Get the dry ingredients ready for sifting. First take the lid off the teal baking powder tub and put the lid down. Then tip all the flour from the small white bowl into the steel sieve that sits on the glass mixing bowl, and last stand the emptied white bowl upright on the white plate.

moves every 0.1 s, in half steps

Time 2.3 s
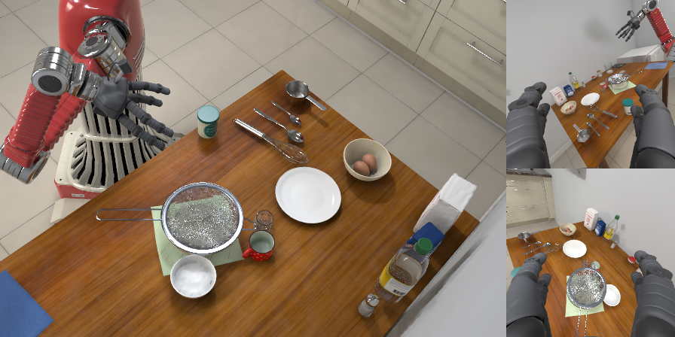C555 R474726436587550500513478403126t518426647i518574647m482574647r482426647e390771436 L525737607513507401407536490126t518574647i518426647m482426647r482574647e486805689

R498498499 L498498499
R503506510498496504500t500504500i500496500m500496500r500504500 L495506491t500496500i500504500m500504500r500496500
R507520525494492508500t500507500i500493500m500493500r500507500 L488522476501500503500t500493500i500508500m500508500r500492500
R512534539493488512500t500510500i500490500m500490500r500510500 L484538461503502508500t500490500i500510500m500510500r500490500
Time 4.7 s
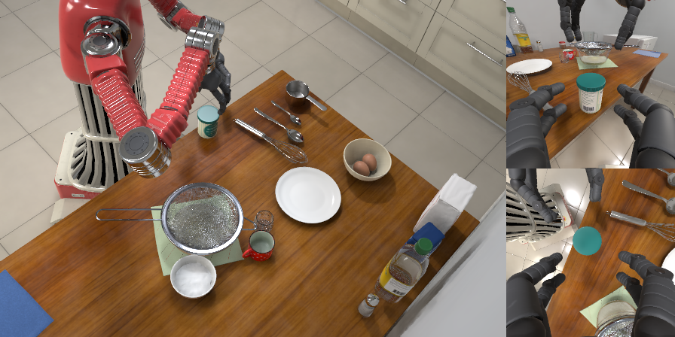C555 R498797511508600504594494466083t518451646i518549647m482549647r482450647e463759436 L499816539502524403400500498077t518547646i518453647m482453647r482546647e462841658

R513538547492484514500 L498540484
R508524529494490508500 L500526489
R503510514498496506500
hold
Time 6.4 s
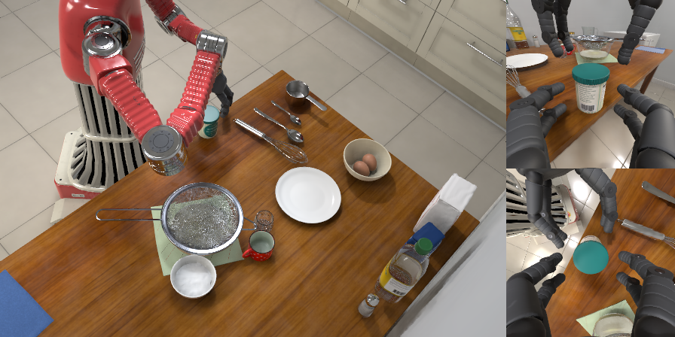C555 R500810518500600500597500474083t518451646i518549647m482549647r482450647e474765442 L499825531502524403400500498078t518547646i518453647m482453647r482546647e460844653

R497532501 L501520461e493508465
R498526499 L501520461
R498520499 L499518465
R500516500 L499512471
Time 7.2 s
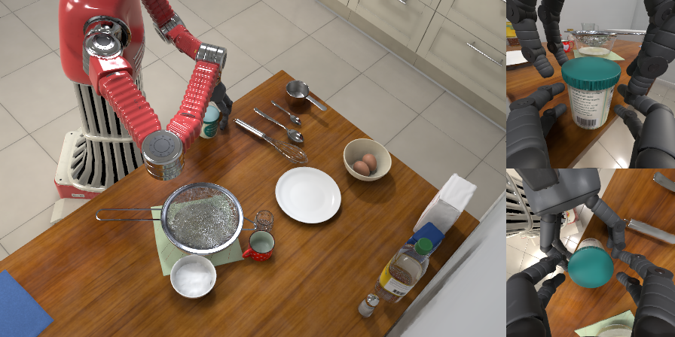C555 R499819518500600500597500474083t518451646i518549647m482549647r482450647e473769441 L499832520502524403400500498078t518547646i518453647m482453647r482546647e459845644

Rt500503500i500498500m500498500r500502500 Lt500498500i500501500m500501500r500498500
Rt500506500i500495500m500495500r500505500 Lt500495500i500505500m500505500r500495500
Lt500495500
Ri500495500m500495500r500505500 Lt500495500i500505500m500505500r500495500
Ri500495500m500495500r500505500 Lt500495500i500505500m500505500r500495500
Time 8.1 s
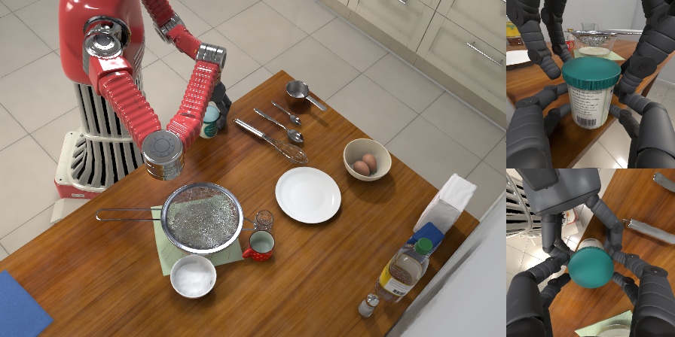C555 R499819518500600500597500474063t518461646i518539647m482539647r482460647e473769441 L499832520502524403400500498059t518537647i518462647m482462647r482537647e459845644

R500496500t500505500i500495500m500495500r500505500 Lt500499500i500501500m500501500r500499500
Rt500505500i500495500m500495500r500505500 Lt500490498i500515497m500515497r500485497
Rt500505500i500495500m500501500r500501500 Lt500480495i500529492m500529492r500471492
Ri500494499m500494499r500506499 Lt500473492i500539487m500539487r500462487
Rt500514497i500480495m500479495r500521495
Rt500523493i500467489m500465489r500534489 Lm500537488
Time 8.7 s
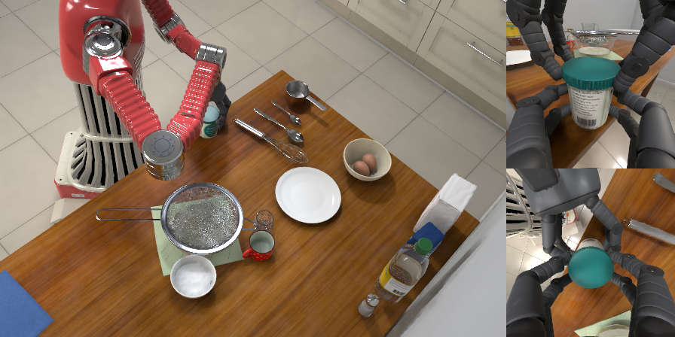C555 R500819518500600500597500474051t519466646i518534646m482535646r482465646e473769441 L499832520502524403400500498054t518535646i518465646m482464646r482535646e459845644

Rt500526492i500463487m500462487r500537487 Li500537488
hold
Ri500465488
hold
R498494499
R498492499
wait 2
R498490499
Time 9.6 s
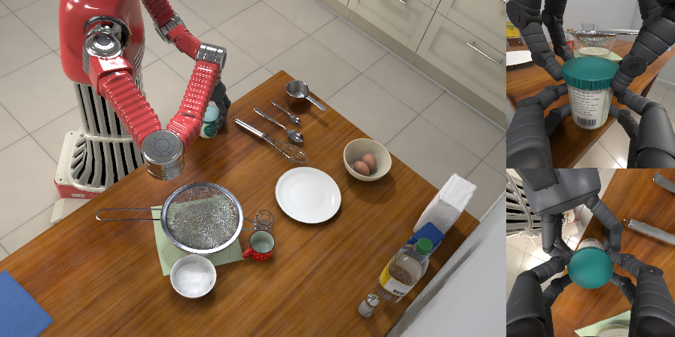C555 R499818518500600500597500474050t519467646i518533646m482534646r482466646e473769441 L499832520502524403400500498054t518535646i518465646m482464646r482535646e459845644

R498486499
R498482499
R497478501
R497474501 Lt500473492i500538487m500538487r500462487
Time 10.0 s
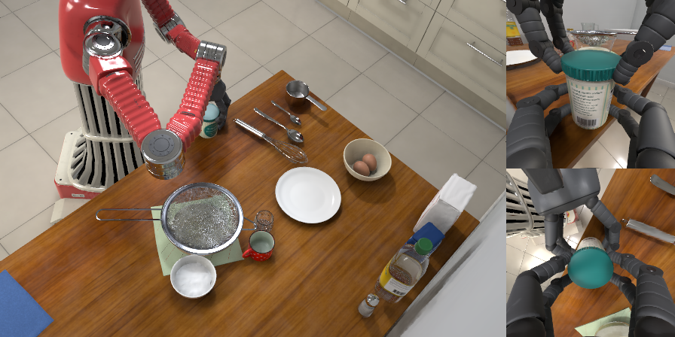C555 R499816518500600500597500474050t519467646i518533646m482534646r482466646e473768441 L499832520502524403400500498054t518535646i518464646m482464646r482535646e459845644

R498472499
R500472500
R500474500
R497482501
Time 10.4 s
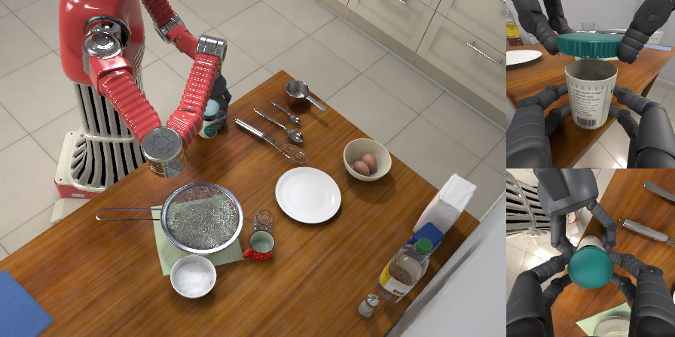C555 R499811518500600500597500474050t519467646i518533646m482534646r482466646e474766442 L499832520502524403400500498054t518535646i518464646m482464646r482534646e459845644

hold
hold
hold
hold
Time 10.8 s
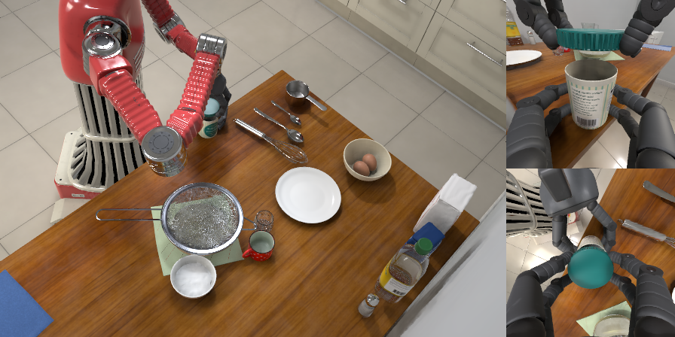C555 R499810518500600500597500474050t519467646i518533646m482534646r482466646e474766442 L499832520502524403400500498054t518535646i518464646m482464646r482534646e459845644

hold
hold
hold
hold
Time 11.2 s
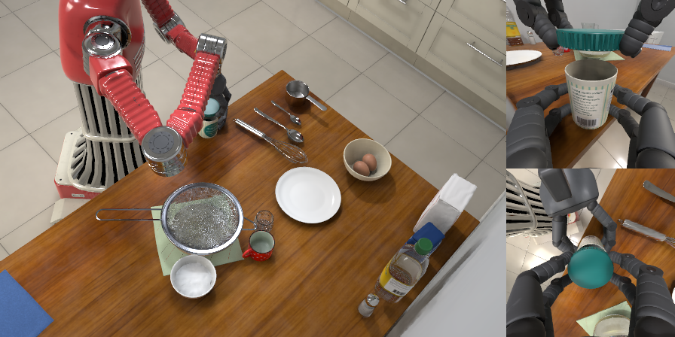C555 R499810518500600500597500474050t519467646i518533646m482534646r482466646e474766442 L499832520502524403400500498054t518535646i518464646m482464646r482534646e459845644

Ri501465488m501464488r501536488
Ri501465488m501464488r501536488
Ri501465488m501464488r501536488
Ri501465488m501464488r501536488
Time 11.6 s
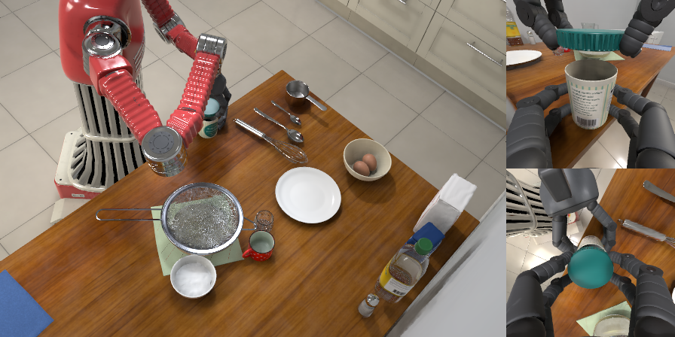C555 R499810518500600500597500474050t519467646i518533646m482534646r482466646e474766442 L499832520502524403400500498054t518535646i518464646m482464646r482534646e459845644

Ri501465488m501464488r501536488
Ri501465488m501464488r501536488
Ri502465488m502464488r502536488
Ri502465488m502464488r502536488
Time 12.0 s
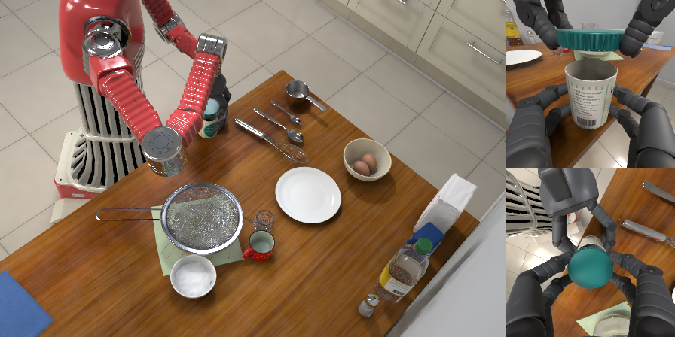C555 R499810518500600500597500474050t519467646i518533646m482534646r482466646e474766442 L499832520502524403400500498054t518535646i518464646m482464646r482534646e459845644

Ri502465488m502464488r502536488
Ri502465488m502464488r502536488
Ri502465488m502464488r502536488
Ri502465488m502464488r502536488
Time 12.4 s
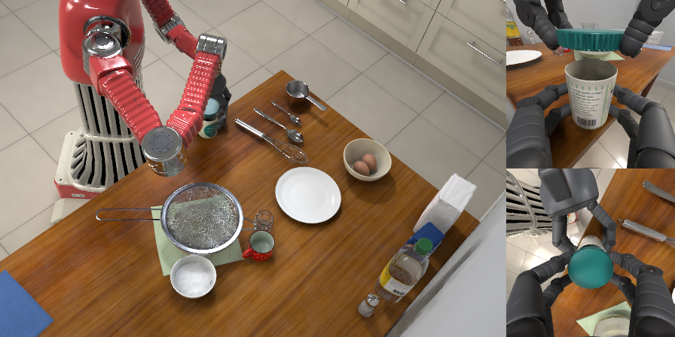C555 R499810518500600500597500474050t519467646i518533646m482534646r482466646e474766442 L499832520502524403400500498054t518535646i518464646m482464646r482534646e459845644

Ri502465488m502464488r502536488
Ri502465488m502464488r502536488
Ri502465488m502464488r502536488
Ri502465488m502464488r502536488
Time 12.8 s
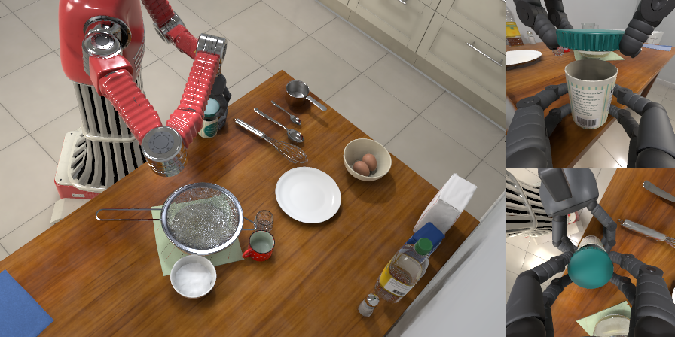C555 R499810518500600500597500474050t519467646i518533646m482534646r482466646e474766442 L499832520502524403400500498054t518535646i518464646m482464646r482534646e459845644

Ri502465488m502464488r502536488
Ri502465488m502464488r502536488
Ri502465488m502464488r502536488
Ri502465488m502464488r502536488
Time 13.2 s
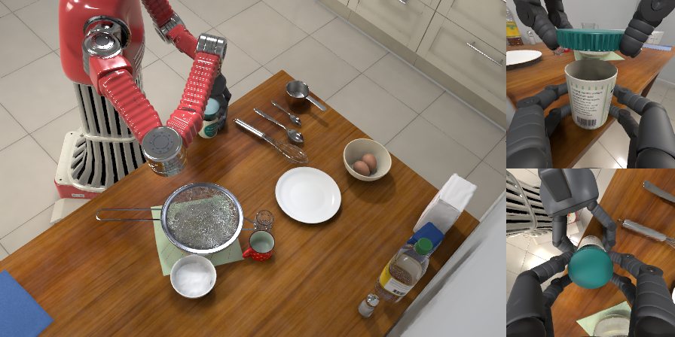C555 R499810518500600500597500474050t519467646i518533646m482534646r482466646e474766442 L499832520502524403400500498054t518535646i518464646m482464646r482534646e459845644

Ri502465488m502464488r502536488
Ri502465488m502464488r502536488
Ri502465488m502464488r502536488
Ri502465488m502464488r502536488
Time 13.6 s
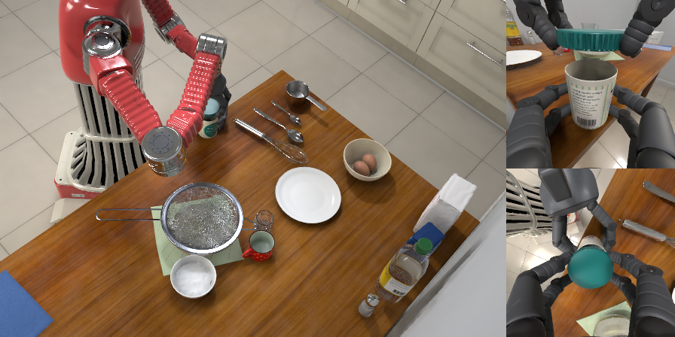C555 R499810518500600500597500474050t519467646i518533646m482534646r482466646e474766442 L499832520502524403400500498054t518535646i518464646m482464646r482534646e459845644

Ri503465488m503464488r503536488
Ri503465488m503464488r503536488
Ri503465488m503464488r503536488
Ri503465488m503464488r503536488
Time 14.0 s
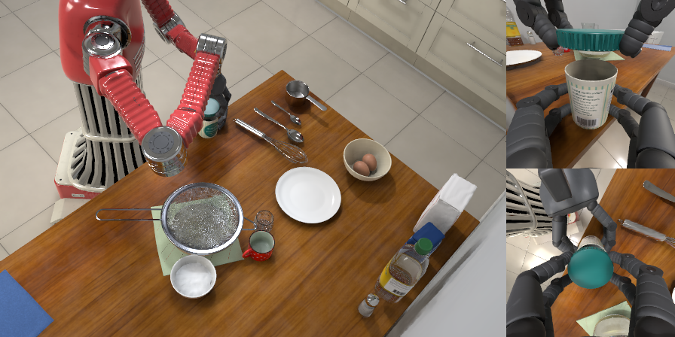C555 R499810518500600500597500474050t519467646i518533646m482534646r482466646e474766442 L499832520502524403400500498054t518535646i518464646m482464646r482534646e459845644

Ri503465488m503464488r503536488
Rt498524492i503465488m503464488r503536488
Ri503465488m503464488r503536488
Ri503465488m503464488r503536488
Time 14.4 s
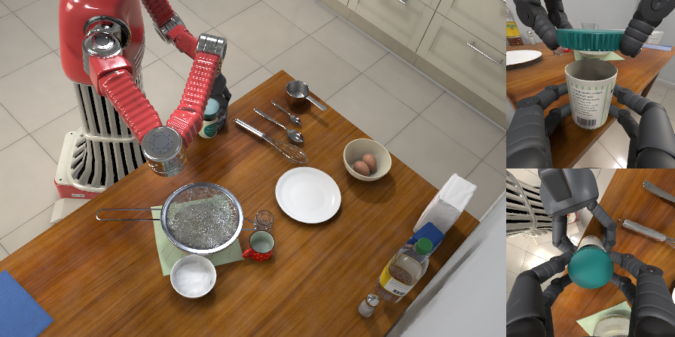C555 R499810518500600500597500474050t519467646i518533646m482535646r482466646e474766442 L499832520502524403400500498054t518535646i518464646m482464646r482534646e459845644

Ri503465488m503464488r503536488
Ri503465488m503463488r503536488
Ri503465488m503463488r503536488
Ri503465488m503463488r503536488
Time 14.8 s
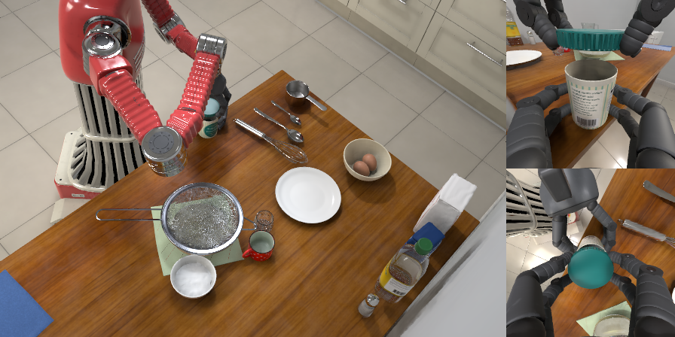C555 R499810518500600500597500474050t519467646i518533646m482535646r482466646e474766442 L499832520502524403400500498054t518535646i518464646m482464646r482534646e459845644

Ri503465488m503463488r503536488
Ri503465488m503463488r503536488
Ri503465488m503463488r503536488
Ri503465488m503463488r503536488
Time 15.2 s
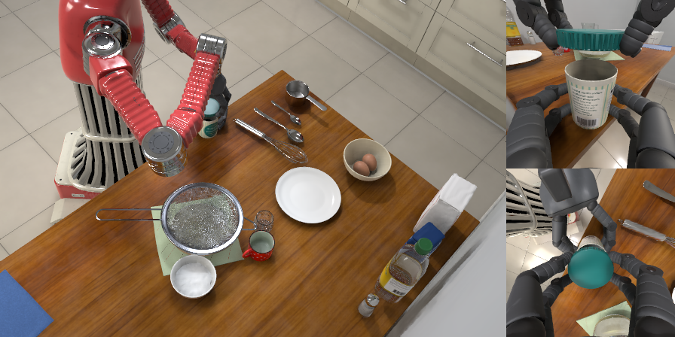C555 R499810518500600500597500474050t519467646i518533646m482535646r482466646e474766442 L499832520502524403400500498054t518535646i518464646m482464646r482534646e459845644

Ri503465488m503463488r503536488
Ri503465488m503463488r503536488
Ri503465488m503463488r503536488
Ri503465488m503463488r503536488
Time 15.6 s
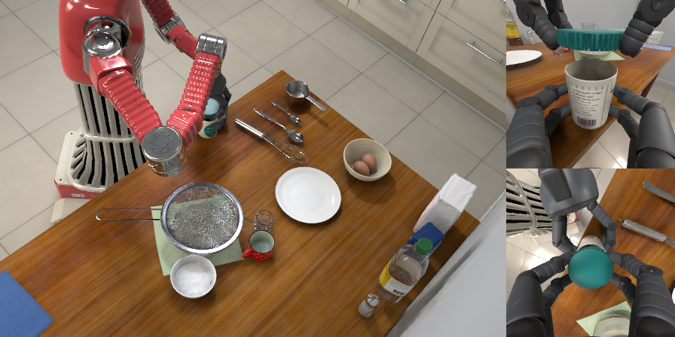C555 R499810518500600500597500474050t519467646i518533646m482535646r482466646e474766442 L499832520502524403400500498054t518535646i518464646m482464646r482534646e459845644

Ri503465488m503463488r503536488
Ri503465488m503463488r503536488
Ri503465488m503463488r503536488
Ri503465488m503463488r503536488
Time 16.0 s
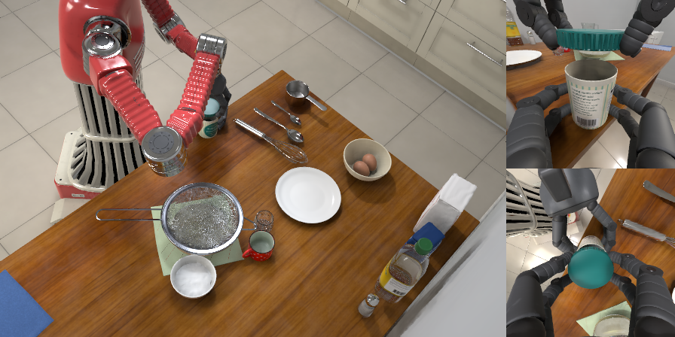C555 R499810518500600500597500474050t519467646i518533646m482535646r482466646e474766442 L499832520502524403400500498054t518535646i518464646m482464646r482534646e459845644

Ri503465488m503463488r503536488
Ri503465488m503463488r503536488
Ri503465488m503463488r503536488
Ri503465488m503463488r503536488
Ri503465488m503463488r503536488
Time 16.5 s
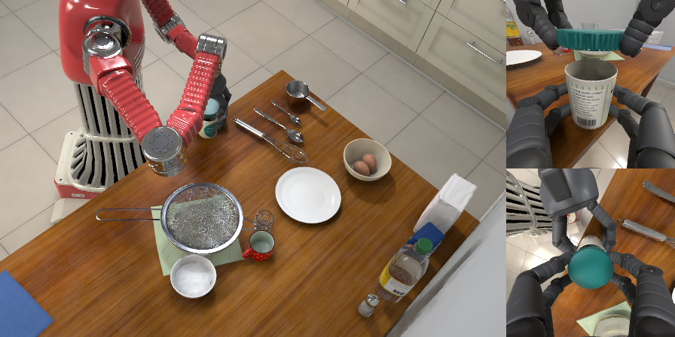C555 R499810518500600500597500474050t519467646i518533646m482535646r482466646e474766442 L499832520502524403400500498054t518535646i518464646m482464646r482534646e459845644

Ri503465488m503463488r503536488
Ri503465488m503463488r503536488
Ri503465488m503463488r503536488
Ri503465488m503463488r503536488
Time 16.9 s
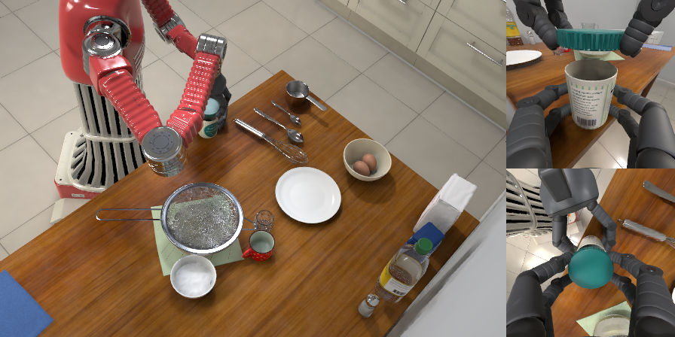C555 R499810518500600500597500474050t519467646i518533646m482535646r482466646e474766442 L499832520502524403400500498054t518535646i518464646m482464646r482534646e459845644

Ri503465488m503463488r503536488
Ri503465488m503463488r503536488
Ri503465488m503463488r503536488
Ri503465488m503463488r503536488
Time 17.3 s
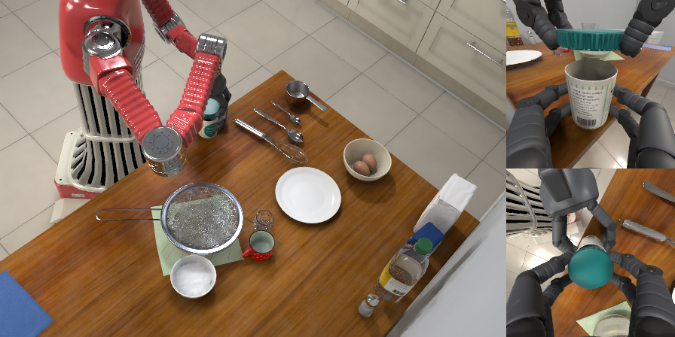C555 R499810518500600500597500474050t519467646i518533646m482535646r482466646e474766442 L499832520502524403400500498054t518535646i518464646m482464646r482534646e459845644

Ri503465488m503463488r503536488
Ri503465488m503463488r503536488
R503496497500502500500i503465488m503463488r503536488 Lt500474493i500536488m500536488r500464488
R512496487500510500500i503465488m503463488r503536488 Lt500486497i500522495m500522495r500479495
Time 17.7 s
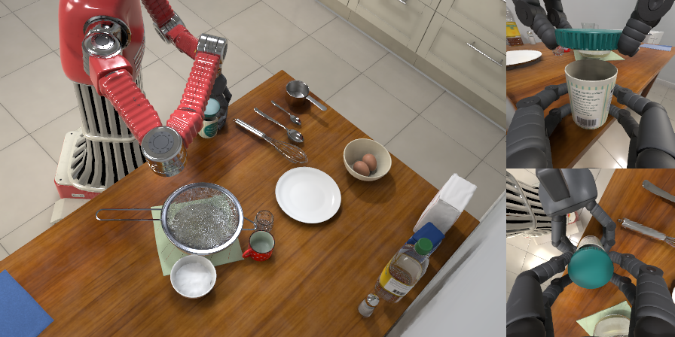C555 R500810518500600500596500473050t519467646i518533646m482535646r482466646e474766442 L499832520502524403400500498054t518535646i518464646m482464646r482534646e459845644

R520496478500518500500i503465488m503463488r503536488 Lt500503500i500500501m500501500r500501500
R527496472500524500500i503465488m503463488r503536488 Lt500512500i500489500m500489500r500512500
R531496467500528500500i504465488m503463488r503536488 Lt500513500i500487500m500488500r500513500
R535498462500530500500i504465488m504463487r504536488 Lt500511500i500487499m500488500r500513500
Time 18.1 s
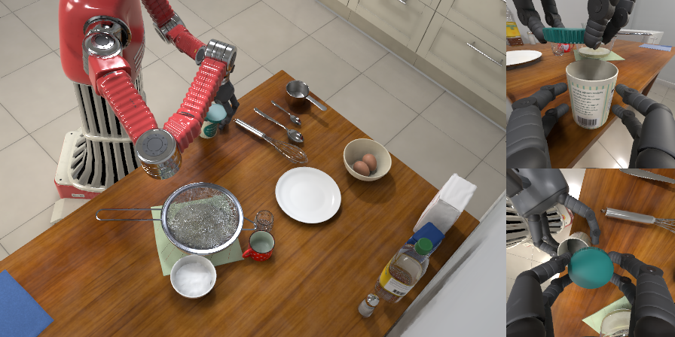C555 R506810511500600500590501455050t519467646i518533646m482535646r482466646e471766440 L499832520502524403400500498075t518546646i518455647m482455646r482545647e459845644

R538498459498532499500i504465488m504463487r504536488e481492488 L498496504t500503500i500495500m500495500r500505500
R541496458498534499500i504465488m504463488r504536488 L497490512m500499500
R543494457501536498500i504465488m504463488r504536488 L498484521i500502500m500501500r500498500
R542496457501536498500i504465488m504463488r504536488 L498482525
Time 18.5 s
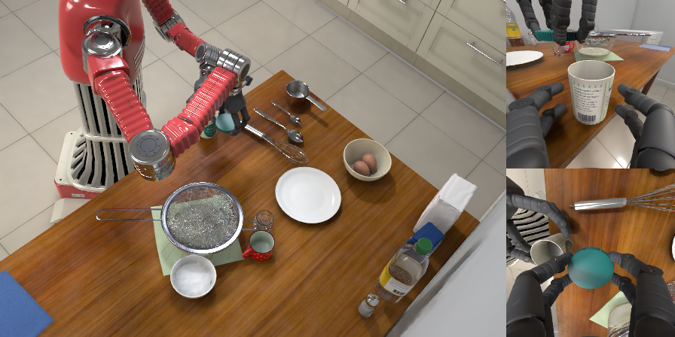C555 R515810503500600501576501435050t519467646i518533646m482535646r482466646e467765438 L499830523502524403400500498079t518547646i518452647m482452646r482548647e459845646

R541498458498538499500i504465488m504463487r504536488 L499480528i500501500
R537504463498538499500i504465488m504463487r504536488 L500476532
R529510471500536500500i504465488m504463487r504536488 L498474536
R521518474501536498500i504466488m504463488r504536488 L497472540
